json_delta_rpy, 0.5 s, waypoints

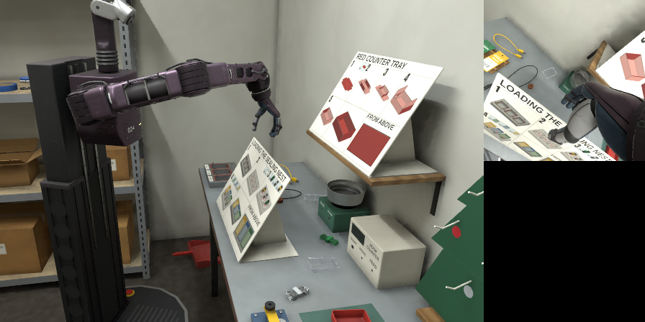R 525 147 333, -29 -13 -95, 88 36 -31, 49, tips 13 8 104, 18 70 106, 3 70 105, -10 71 102, -23 73 92. Base. Camera 718 -1128 705, -19 92 -35, 98 21 1

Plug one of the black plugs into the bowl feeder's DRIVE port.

{"arm": {"position": {"x": 9.1, "y": 1.9, "z": -29.3}, "rotation": {"roll": -0.1, "pitch": 1.6, "yaw": 2.2}, "grip": 0.62, "thumb": {"thumb_x": 0.1, "thumb_y": -0.4, "thumb_z": 0.1}, "index": {"index_x": 0.0, "index_y": 0.2, "index_z": 0.0}, "middle": {"middle_x": 0.0, "middle_y": 0.2, "middle_z": 0.0}, "ring": {"ring_x": -0.1, "ring_y": 0.0, "ring_z": -0.1}, "little": {"little_x": 0.3, "little_y": -0.7, "little_z": -0.3}}}
